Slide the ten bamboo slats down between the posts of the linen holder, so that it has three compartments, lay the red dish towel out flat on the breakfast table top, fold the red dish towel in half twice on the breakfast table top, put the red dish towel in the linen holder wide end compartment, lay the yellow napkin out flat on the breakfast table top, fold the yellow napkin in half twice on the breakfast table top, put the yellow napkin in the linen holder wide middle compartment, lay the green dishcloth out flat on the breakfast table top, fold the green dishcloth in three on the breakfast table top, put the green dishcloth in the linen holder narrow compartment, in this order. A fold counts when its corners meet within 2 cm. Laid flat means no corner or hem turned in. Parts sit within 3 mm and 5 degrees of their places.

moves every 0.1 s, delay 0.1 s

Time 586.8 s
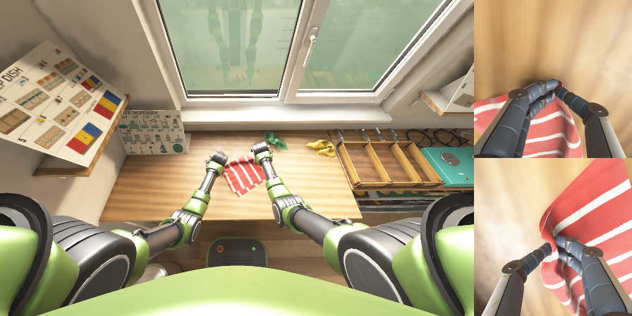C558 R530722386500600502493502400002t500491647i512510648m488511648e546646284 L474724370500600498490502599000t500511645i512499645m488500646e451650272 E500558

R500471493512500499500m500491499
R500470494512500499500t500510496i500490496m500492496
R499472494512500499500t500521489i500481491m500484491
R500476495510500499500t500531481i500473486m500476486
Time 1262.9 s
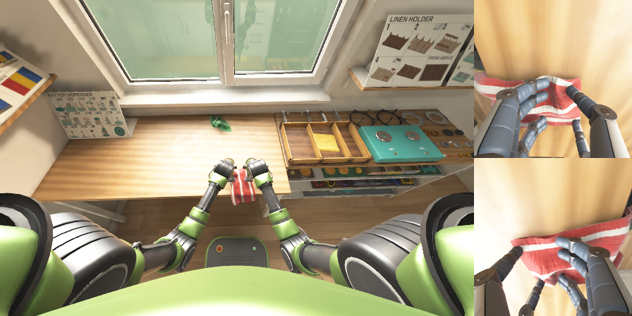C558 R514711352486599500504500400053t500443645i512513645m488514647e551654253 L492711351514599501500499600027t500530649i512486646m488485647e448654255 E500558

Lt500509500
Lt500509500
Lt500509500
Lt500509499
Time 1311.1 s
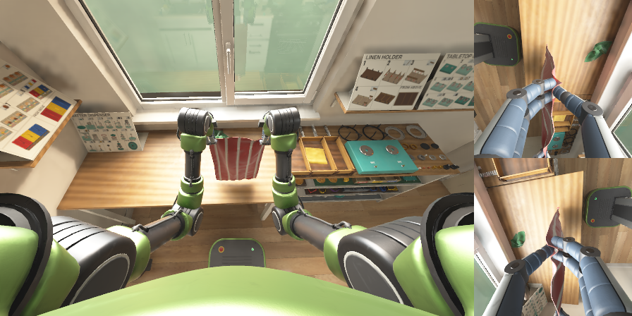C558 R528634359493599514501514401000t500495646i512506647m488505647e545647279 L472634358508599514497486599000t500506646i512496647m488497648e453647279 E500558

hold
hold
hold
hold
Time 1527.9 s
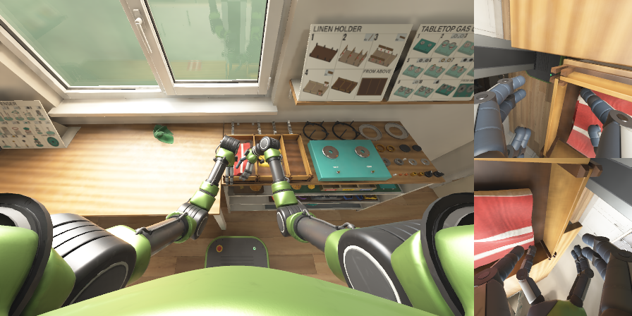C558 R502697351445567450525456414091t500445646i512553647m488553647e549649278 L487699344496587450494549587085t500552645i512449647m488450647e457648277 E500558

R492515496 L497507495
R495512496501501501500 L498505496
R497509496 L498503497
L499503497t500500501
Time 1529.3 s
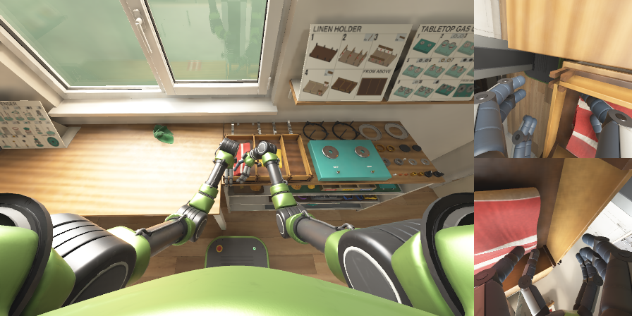C558 R499702350444567451525457413090t500446645i512553647m488553647e548649277 L486702343496587452494548587084t500550646i512449647m488450647e456648275 E500558

R493500495500500496500t500499501 L501501500
R494501495500500496500 L502501500t500504500
R494501495499500495500 L502501500
R495501495499499496500 L502501500
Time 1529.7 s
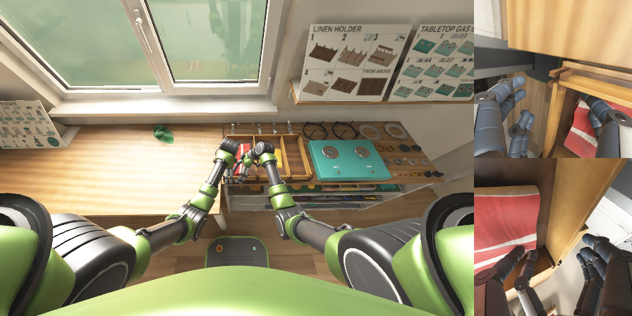C558 R497702349447569451523457413090t500446646i512553647m488553647e548649276 L487701344496587451494548587084t500550646i512449647m488450647e456648276 E500558

R495501495499499496500 Lt500505500
L501501500
Lt500505499
hold
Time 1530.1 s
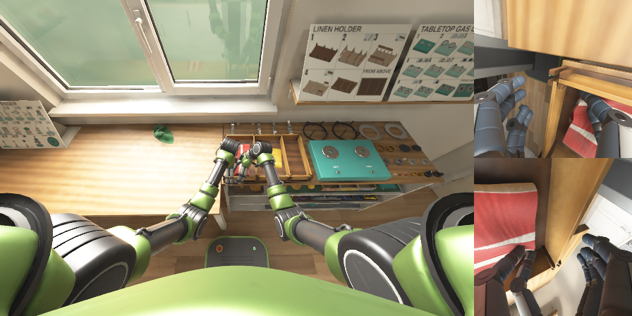C558 R496702348449571452522456413090t500446646i512553647m488553647e547649275 L487701344496587451493549587084t500550646i512449647m488450647e457648277 E500558

Lt500506499
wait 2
L500497499
L500494499
L500489500t500505500
L499486500499500499500
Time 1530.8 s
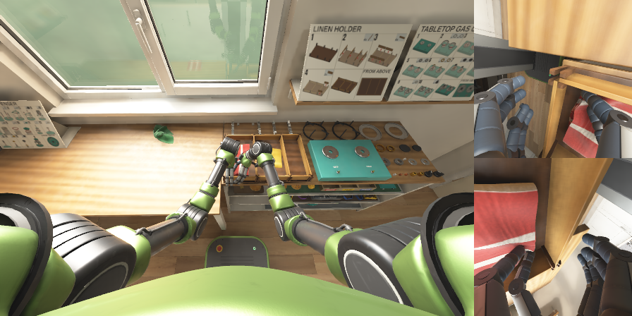C558 R496702348449571452522456413090t500446646i512553647m488553647e547649275 L487701344496587451494549587087t500554645i512449647m488450647e457648277 E500558

Rt500498500 L499484500t500499500
L499485499500500498500t500496500
R499501498 L499486500501500498500
R500501499 L498488501502500498500
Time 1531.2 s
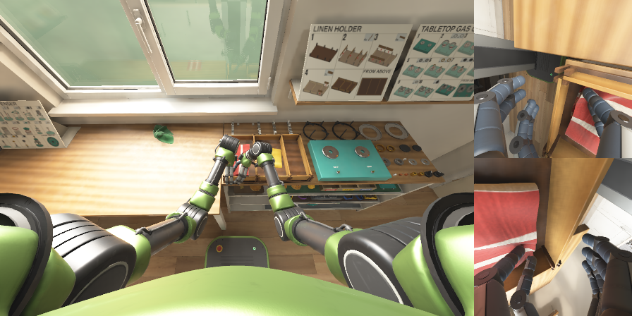C558 R496702348449571451522456413089t500446646i512553647m488553647e547649275 L487697344497587450494549587088t500555645i512449647m488450647e457648277 E500558

R501501501498500499500 L498490502503500498500
R503501503 L499492502503500498500
R505501504 L499493502504500498500
R506501505t500497499 L499493502504500498500
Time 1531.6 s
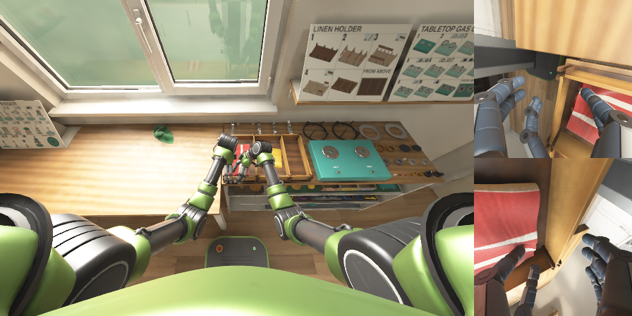C558 R496702348450571451522455413089t500447646i512553647m488553647e547649276 L487693345499588453495547588086t500552645i512449647m488450647e456648276 E500558

R507501505499500498500 L499494503504500498500
R507500504t500496499 L500493503504500497500
R507497502500500497500 L500493505505501497500
R506493501500500496500t500496500 L501492507507501497500
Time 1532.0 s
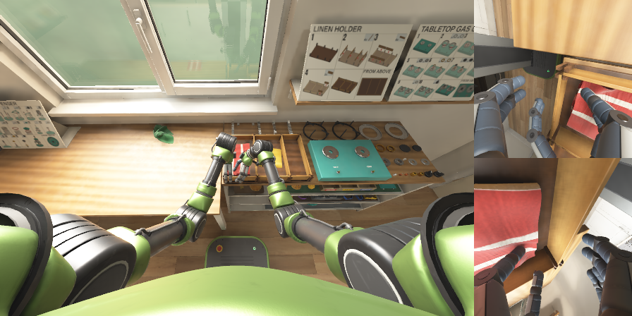C558 R498702350450571450522455413089t500447645i512553647m488553647e547648278 L487691346501590456496544590086t500552645i512449647m488450647e455649275 E500558

R505486501500500496500t500496500 L503492509508501497500
R505480501500500495500 L505491511508501497500
R505478501500500495500t500501500 L507492512508501497500
R506480500502501494500t500503500 L508494512508501497500
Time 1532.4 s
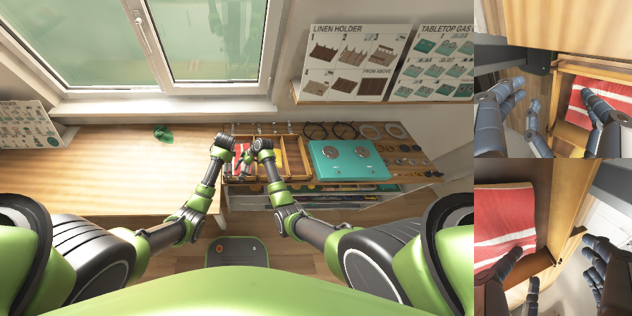C558 R500699350453573450520454413093t500443645i512553647m488553647e547648278 L488689349503593463499537593086t500552645i512449647m488450647e455649274 E500558

R508483501505501492500 L507497510507501497500
R511485502510502490500 L507498509506500498500
R513487504512502489500 L506499508506500498500
R516489506514503488500 L507499508506500499500
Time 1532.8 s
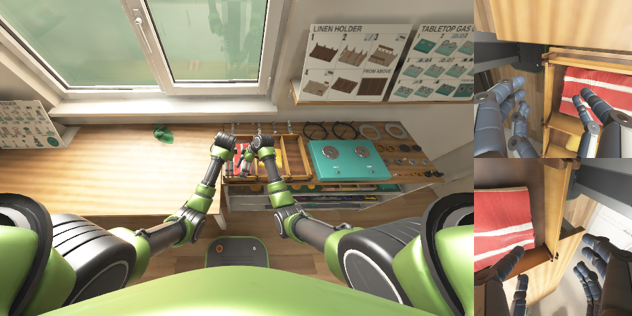C558 R503693351459579454515457411090t500446645i512553647m488553647e547649276 L490688352506595471501529596086t500552645i512449647m488450647e455649274 E500558

R519490509515503488500 L507500508506500499500
R523492511515503488500 L508501507506500499500
R526493512515503488500 L508501506506500498500
R527495513514503488500 L508501505505501498500
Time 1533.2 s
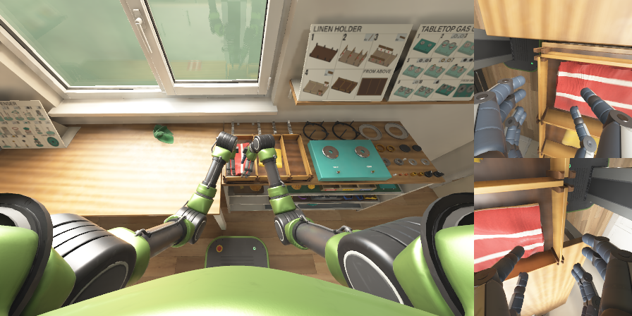C558 R508690354468590469507470405090t500446645i512553647m488553647e547650272 L492688356507597477501523597086t500552645i512449647m488450647e456649274 E500558

R525497510512503489500 L507501504505501498500
R520498508510502491500 L506501502
R513498504 L503500501503500500500
R507499502
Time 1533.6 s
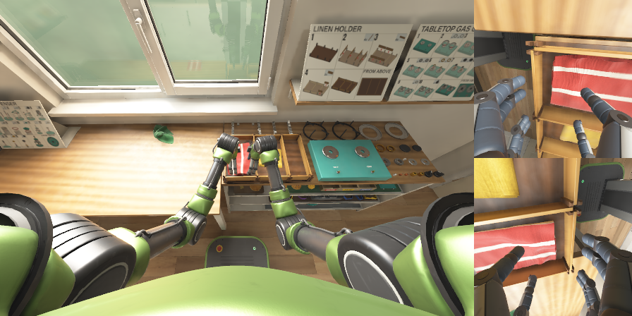C558 R517689358478596483501483402090t500446645i512553647m488553647e548651268 L495688357509598482502518598086t500552645i512449647m488450647e456649273 E500558

R503499500502500499500 L500500499501500500500
L500500499
hold
hold
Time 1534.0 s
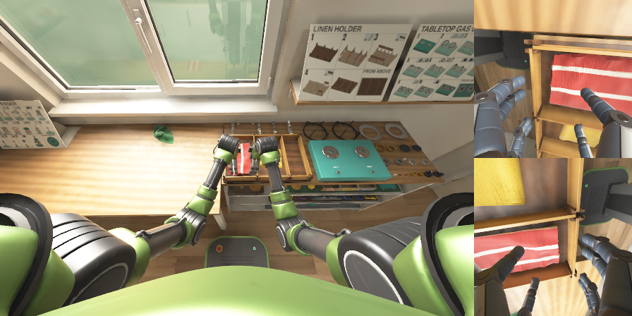C558 R519689359481597486501486401090t500446645i512553647m488553647e549652267 L495689358508598483502517599086t500552645i512449647m488450647e456649272 E500558

R501499495501500500500t500509500i500492500m500492500 L500499494501500500500t500490500i500508500m500508500
R502499489502500500500t500513500i500489500m500488500 L501499488502500500500t500487500i500512500m500512500
R505499481503501499500t500513500i500489500m500488500 L501499479505499501500t500487500i500512500m500512500
R507500473505501499500t500511500i500488500m500488500 L502499472506499501500t500499500i500501500m500501500
